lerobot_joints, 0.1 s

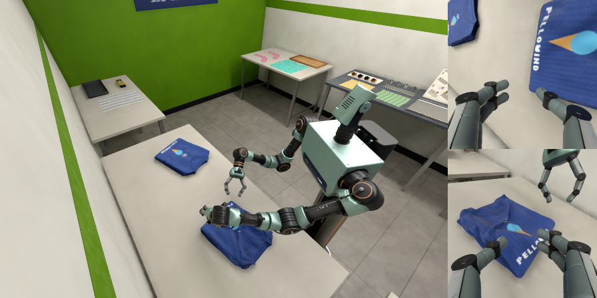R joints 9 4 111 57 -88 24, 516 -70 943, 32 79 -52, 95 -24 21, 48, tips 0 -33 146, 12 32 147, -12 32 147. L joints 48 -8 66 23 -98 -39, 673 58 950, 19 -49 -85, -58 64 -50, 44, tips 0 31 146, 12 -30 147, -12 -30 147. Torso joints 690. Base. Camera 686 605 1895, -12 -74 -67, -99 17 0
{"right_j1.pos": 9.5, "right_j2.pos": 4.4, "right_j3.pos": 111.4, "right_j4.pos": 56.6, "right_j5.pos": -88.2, "right_j6.pos": 23.5, "right_grip.pos": 38, "right_thumb_x.pos": 0.0, "right_thumb_y.pos": -33.1, "right_thumb_z.pos": 145.5, "right_index_x.pos": 11.5, "right_index_y.pos": 31.7, "right_index_z.pos": 146.8, "right_middle_x.pos": -11.5, "right_middle_y.pos": 31.7, "right_middle_z.pos": 146.7, "left_j1.pos": 47.8, "left_j2.pos": -7.7, "left_j3.pos": 66.3, "left_j4.pos": 23.3, "left_j5.pos": -98.2, "left_j6.pos": -39.3, "left_grip.pos": 35, "left_thumb_x.pos": 0.0, "left_thumb_y.pos": 31.0, "left_thumb_z.pos": 145.6, "left_index_x.pos": 11.5, "left_index_y.pos": -30.0, "left_index_z.pos": 146.9, "left_middle_x.pos": -11.5, "left_middle_y.pos": -29.8, "left_middle_z.pos": 146.6, "t1.pos": 690.4, "forward.pos": 0.0, "left.pos": 0.0, "turn_left.pos": 0.0}

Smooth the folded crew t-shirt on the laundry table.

{"right_j1.pos": 14.1, "right_j2.pos": 2.5, "right_j3.pos": 105.8, "right_j4.pos": 54.7, "right_j5.pos": -94.7, "right_j6.pos": 17.9, "right_grip.pos": 40, "right_thumb_x.pos": 0.0, "right_thumb_y.pos": -33.8, "right_thumb_z.pos": 145.5, "right_index_x.pos": 11.5, "right_index_y.pos": 32.5, "right_index_z.pos": 146.8, "right_middle_x.pos": -11.5, "right_middle_y.pos": 32.5, "right_middle_z.pos": 146.8, "left_j1.pos": 40.5, "left_j2.pos": -7.4, "left_j3.pos": 76.7, "left_j4.pos": 24.7, "left_j5.pos": -101.5, "left_j6.pos": -29.9, "left_grip.pos": 33, "left_thumb_x.pos": 0.0, "left_thumb_y.pos": 30.0, "left_thumb_z.pos": 145.6, "left_index_x.pos": 11.5, "left_index_y.pos": -29.0, "left_index_z.pos": 146.9, "left_middle_x.pos": -11.5, "left_middle_y.pos": -29.2, "left_middle_z.pos": 146.6, "t1.pos": 690.4, "forward.pos": 0.0, "left.pos": 0.1, "turn_left.pos": 0.0}
